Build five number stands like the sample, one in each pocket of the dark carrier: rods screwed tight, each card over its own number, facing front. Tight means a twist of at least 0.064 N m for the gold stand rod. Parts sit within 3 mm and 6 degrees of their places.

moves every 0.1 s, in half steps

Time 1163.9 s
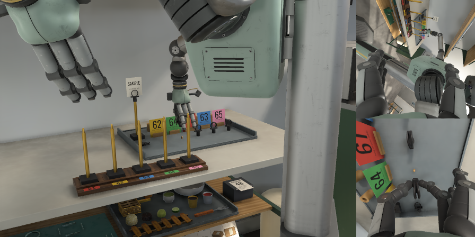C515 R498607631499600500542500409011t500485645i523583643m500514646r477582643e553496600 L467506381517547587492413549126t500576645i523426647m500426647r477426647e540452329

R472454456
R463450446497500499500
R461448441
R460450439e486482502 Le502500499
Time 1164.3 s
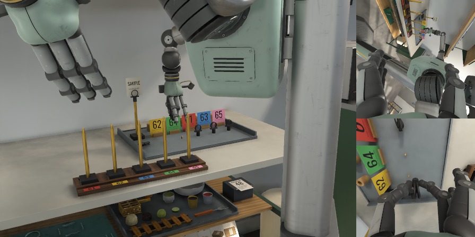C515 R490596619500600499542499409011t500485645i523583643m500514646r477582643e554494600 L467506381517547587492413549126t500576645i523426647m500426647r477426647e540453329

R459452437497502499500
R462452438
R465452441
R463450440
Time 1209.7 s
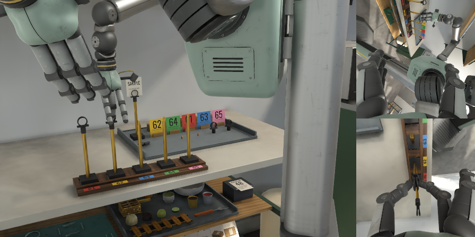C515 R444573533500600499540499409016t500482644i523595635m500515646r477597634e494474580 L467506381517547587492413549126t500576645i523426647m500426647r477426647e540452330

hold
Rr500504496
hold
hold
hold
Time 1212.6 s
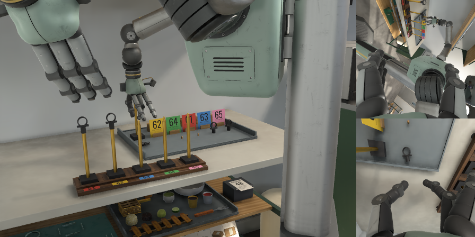C515 R455592602500600500561500421031t500475645i523602629m500524647r477599633e520484596 L467506381517547587492413549126t500576645i523426647m500426647r477426647e540452330

R509552555
R509554546501498502500
R505548531
R506544519503498501500
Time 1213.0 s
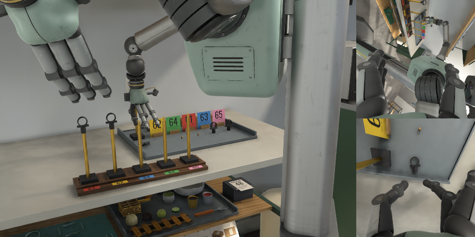C515 R456603611500600500563500422031t500475645i523602629m500524647r477599633e519492595 L467506381517547587492413549126t500576645i523426647m500426647r477426647e540452330

R503536507
R503532501
R502522499
R502512499
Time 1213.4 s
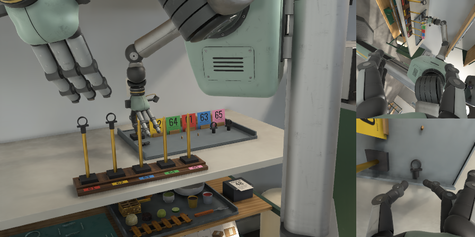C515 R457609612500600500563500422031t500475645i523602629m500524647r477599633e516496595 L467506381517547587492413549126t500576645i523426647m500426647r477426647e540452330

R502504499
hold
R504500498
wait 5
R501498497
hold
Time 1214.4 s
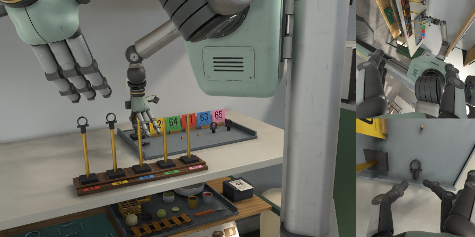C515 R457610612500600500563501422031t500475645i523602629m500524647r477599633e516496594 L467506381517547587492413549126t500576645i523426647m500426647r477426647e540452330

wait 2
Rt500499500i500495504m500501500r500501499
Rr500495504
Ri500495504r500497503
Ri500495504r500498502
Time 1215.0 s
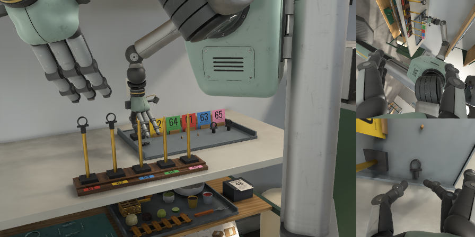C515 R457610612500600500563501422033t500474645i523597633m500525647r477594636e516496594 L467506381517547587492413549126t500576645i523426647m500426647r477426647e540452330

Ri500495504r500499501
Ri500495504r500498502
Ri500495504r500499501
Ri500495504
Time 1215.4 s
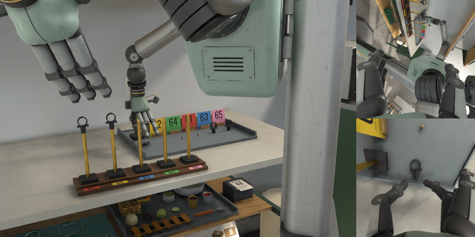C515 R457610611500600500563501422033t500474645i523592638m500525647r477592638e516496594 L467506381517547587492413549126t500576645i523426647m500426647r477426647e540452330

Ri500495504
Ri500494503r500499500
Ri500494503r500499501
Ri500497502r500497502
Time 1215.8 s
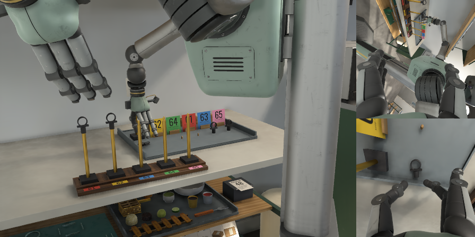C515 R457610611500600500563501422033t500474645i523582644m500525647r477592638e516496594 L467506381517547587492413549126t500576645i523426647m500426647r477426647e540452330

Ri500502499r500494503
R502500499i500504498r500496502
R502504499i500501500r500496502
R501512497i500499501r500495503
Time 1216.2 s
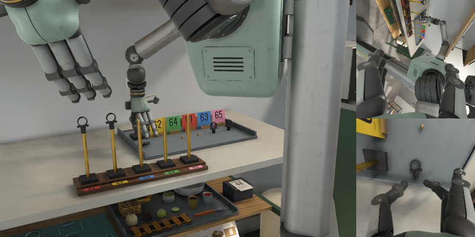C515 R457611611500600500563501422033t500474645i523585643m500525647r477586641e516496594 L467506381517547587492413549126t500576645i523426647m500426647r477426647e540452330

R499518498498500501500r500494503
R502524499
R503528497i500498501
R501530497r500497501
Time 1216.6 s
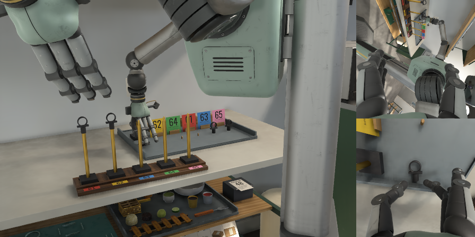C515 R457617611499600500563500422033t500474645i523582644m500525647r477580644e515499594 L467506381517547587492413549126t500576645i523426647m500426647r477426647e540452330

R501530497i500498501
R501524497i500498501r500497501
R502518499500500500500i500498501r500497501
R502512499i500498501
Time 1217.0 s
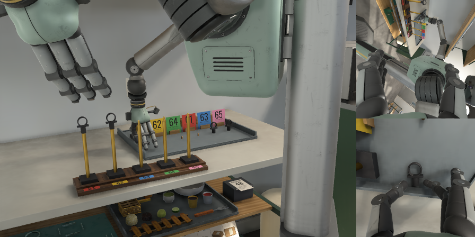C515 R456622611500600499563500422033t500474645i523580645m500525647r477577645e512503592 L467506381517547587492413549126t500576645i523426647m500426647r477426647e540452330

R502508499i500498501r500497501
Ri500498501
Rr500498500
R504498500r500498500
Rr500498500
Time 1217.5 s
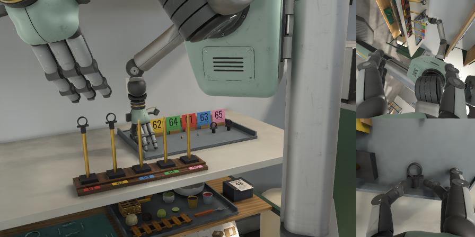C515 R457623611499600499563500422033t500474645i523578646m500525647r477573646e512504592 L467506381517547587492413549126t500576645i523426647m500426647r477426647e540452330

Rr500497501
Rr500496501
hold
Rr500497500
Rr500497500
R500500500r500497500
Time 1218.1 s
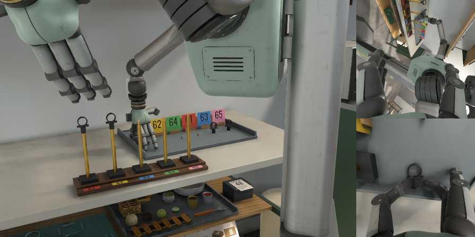C515 R457623611499600499563500422033t500474645i523578646m500525647r477567647e512504592 L467506381517547587492413549126t500576645i523426647m500426647r477426647e540452330

R501500502r500497500
R503500501r500497500
Rr500497500
Rr500496500
Rr500496500
Rt500508500m500495500r500496500
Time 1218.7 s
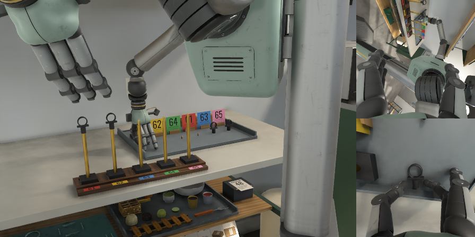C515 R457623611499600499563500422033t500474645i523578646m500525647r477561647e512504592 L467506381517547587492413549126t500576645i523426647m500426647r477426647e540452330

Rt500507501m500491497r500496500
Rt500507501m500491497
Rt500508500m500491497r500497500
Rt500509500m500491497
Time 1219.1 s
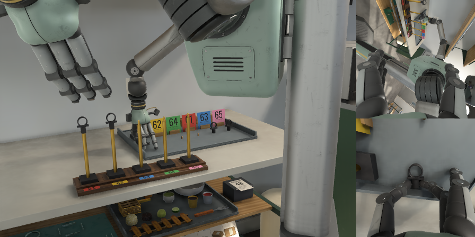C515 R457623611499600499563500422014t500483645i523578646m500514644r477557647e512504592 L467506381517547587492413549126t500576645i523426647m500426647r477426647e540452330

Rt500510499m500491497
Rt500509498m500491496
Rt500510497
Rt500510496
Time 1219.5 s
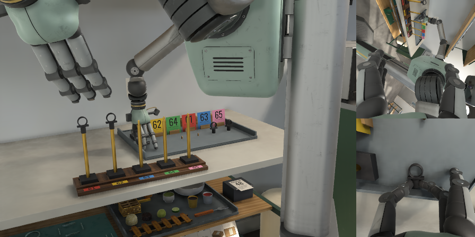C515 R457623611499600500563500422009t500486646i523578646m500513643r477556647e512504592 L467506381517547587492413549126t500576645i523426647m500426647r477426647e540452330

Rt500511495
Rt500510494
Rt500509494
hold
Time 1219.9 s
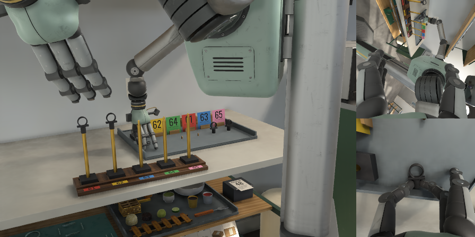C515 R457623611500600499563500422009t500488644i523578646m500515644r477556647e512504592 L467506381517547587492413549126t500576645i523426647m500426647r477426647e540452330

hold
R502496499
R502492499
R502488499
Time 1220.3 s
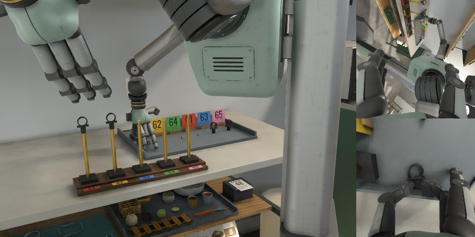C515 R457622611499600499563500422009t500489643i523578646m500515644r477556647e512503592 L467506381517547587492413549126t500576645i523426647m500426647r477426647e540452330

R502484499
R502482499
R499482498
R499486498
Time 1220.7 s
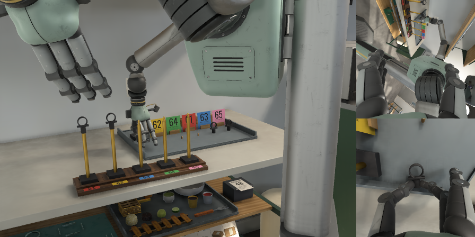C515 R456619611499600500563500422008t500489643i523578646m500515644r477556647e513502593 L467506381517547587492413549126t500576645i523426647m500426647r477426647e540452330

R502490499
R504494500
hold
R502498499
hold
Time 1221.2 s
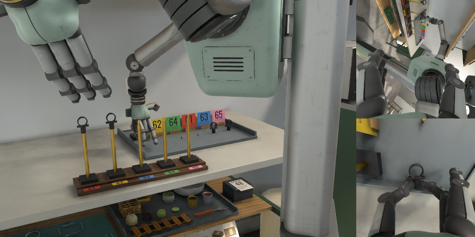C515 R457618611499600499563500422008t500489643i523578646m500515644r477556647e514501593 L467506381517547587492413549126t500576645i523426647m500426647r477426647e540452330

Rt500498503i500504498
hold
Ri500499500
Rt500502501i500498501
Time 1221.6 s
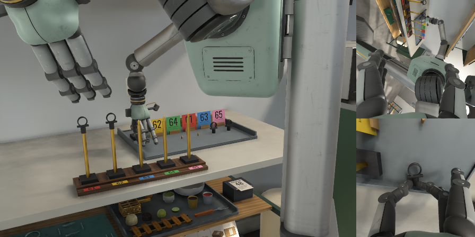C515 R456618611499600499563500422004t500485646i523580645m500507641r477556647e514501593 L467506381517547587492413549126t500576645i523426647m500426647r477426647e540452330

Rt500502500i500498501
Rt500501499i500497501
Ri500498501
Ri500498501
Ri500498501
Ri500499500
hold
Ri500499500
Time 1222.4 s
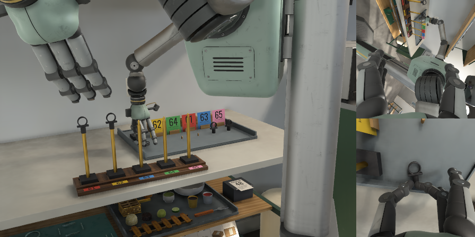C515 R457618611499600499563500422000t500487645i523575647m500505640r477556647e514501593 L467506381517547587492413549126t500576645i523426647m500426647r477426647e540452330

Ri500497501
hold
R503498501i500497501
R505496502i500497501
R506494504500498500500
R509492505i500497500
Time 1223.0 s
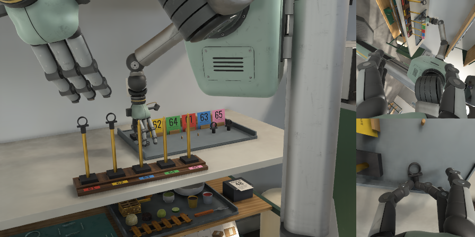C515 R457618612500600499563500423000t500487645i523571648m500505640r477556647e514501593 L467506381517547587492413549126t500576645i523426647m500426647r477426647e540452330

R511492506i500498500
R511494506i500497500
R508494503500498500500i500496501
R505494502i500496501
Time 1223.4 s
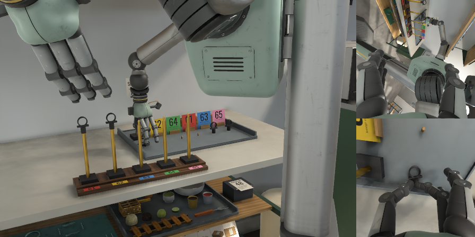C515 R459617613500600499564500423000t500487645i523567649m500505640r477556647e516500594 L467506381517547587492413549126t500576645i523426647m500426647r477426647e540452330

Ri500496501
Ri500496500
Ri500497500
Ri500497500
Ri500496500
Ri500496500
hold
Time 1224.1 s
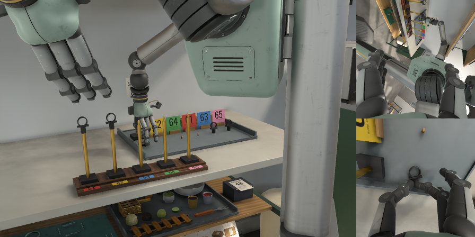C515 R459616613500600499564500423000t500487645i523558650m500505640r477556647e516500594 L467506381517547587492413549126t500576645i523426647m500426647r477426647e540452330

Rt500491503i500501500m500509505r500502500
Rt500471506i500507499m500526509r500508500
Rt500452504i500513498m500549511r500510501
Rt500447497i500514497m500556503r500511500
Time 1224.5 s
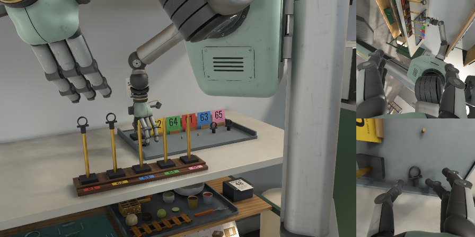C515 R459616613500600499564500423066t500456652i523567648m500540652r477565647e516500594 L467506381517547587492413549126t500576645i523426647m500426647r477426647e540452330

Rt500460494r500510500
Rm500525495r500507500
Rt500489496r500504499
hold
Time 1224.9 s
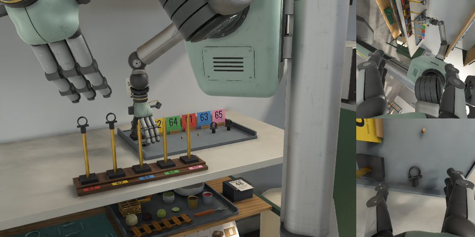C515 R459616613500600499564500423126t500427646i523573647m500573647r477573647e516500594 L467506381517547587492413549126t500576645i523426647m500426647r477426647e540452330

Rt500499499i500498500m500500499r500499500
Rt500503499i500495500m500495499r500495500
R500500500502502499500t500507499i500492500m500492499r500492500
Rt500509500i500490500m500491500r500490500
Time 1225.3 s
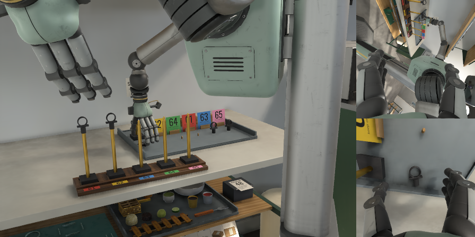C515 R459617613500600500564500423118t500431645i523566647m500566647r477567647e516500594 L467506381517547587492413549126t500576645i523426647m500426647r477426647e540452330

R502500499t500510500i500490500m500490500r500490500
R502502499t500509500i500490500m500490500r500490500
R502504499t500507500i500489500m500489500r500489500
R502506499t500506500i500489500m500489500r500489500
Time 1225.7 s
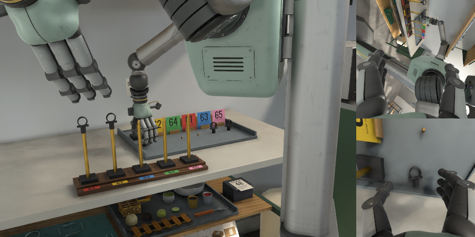C515 R459617613500600500564500423096t500441646i523553647m500554647r477554647e515500594 L467506381517547587492413549126t500576645i523426647m500426647r477426647e540452330

R502508499t500506500i500489500m500489500r500489500
R502508499t500507500i500489500m500488500r500489500
R503510501t500508499i500489500m500488500r500489500
R502510499t500509499i500489500m500488500r500489500
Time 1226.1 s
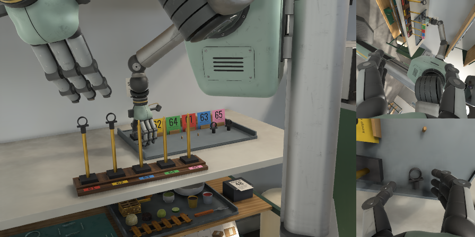C515 R459620613500600500564500423074t500448645i523540647m500540647r477541647e515501593 L467506381517547587492413549126t500576645i523426647m500426647r477426647e540452330

R504508498t500510500i500489500m500489500r500489500
R502506499t500510500i500495500m500495500r500495500
R503508501t500510500i500496500m500496500r500495500
R502508499t500510500
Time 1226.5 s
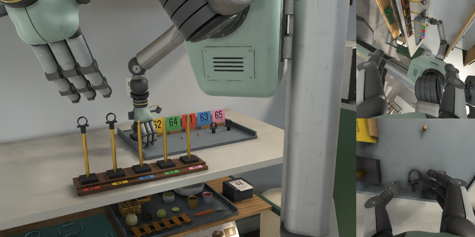C515 R459622613500600500564500423056t500459645i523533647m500532647r477533647e514503593 L467506381517547587492413549126t500576645i523426647m500426647r477426647e540452330

R502506499t500506500i500499500m500499500r500499500
Rt500504499i500496499m500497499r500496499
R502500499t500501500i500499500m500499500r500499500
Rt500504500
Rt500504500i500498500m500498500r500499500
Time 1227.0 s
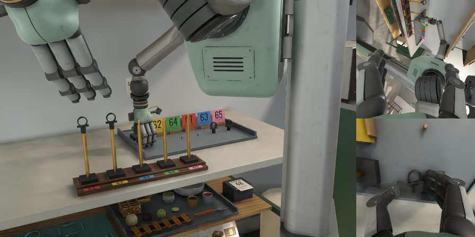C515 R459623613500600500564500423049t500464645i523531647m500531647r477531647e514503593 L467506381517547587492413549126t500576645i523426647m500426647r477426647e540452330

Rt500510498i500495499m500495499r500495499
Rt500502500i500501500m500501500r500501500
Ri500502500r500502500
hold
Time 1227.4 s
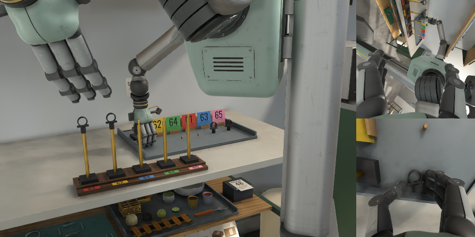C515 R459623613500600500564500423043t500469645i523530647m500530646r477530647e514503593 L467506381517547587492413549126t500576645i523426647m500426647r477426647e540452330

Rt500501500i500498500m500498500r500498500
R502500499t500505500i500495500m500495500r500495500
hold
R502500499t500505500i500495500m500495500r500495500
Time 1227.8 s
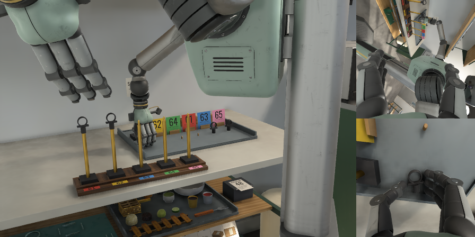C515 R459623613500600500564500423037t500472645i523526646m500526647r477526646e514504593 L467506381517547587492413549126t500576645i523426647m500426647r477426647e540452330

Rt500505500i500496500m500496500r500496500
Rt500503500i500499500m500499500r500499500
Rt500505498i500498499m500497499r500498499
Rt500505498
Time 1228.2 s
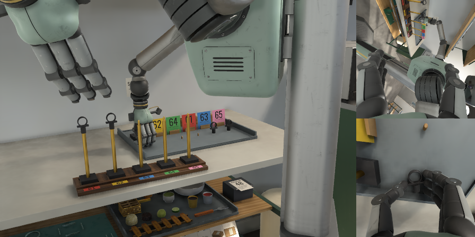C515 R459623613500600500564500423033t500475644i523523646m500526647r477523646e514504593 L467506381517547587492413549126t500576645i523426647m500426647r477426647e540452330

Rt500506499i500497500m500495499r500497500
Ri500498500m500494499r500498500
hold
Ri500498500m500493499r500498500
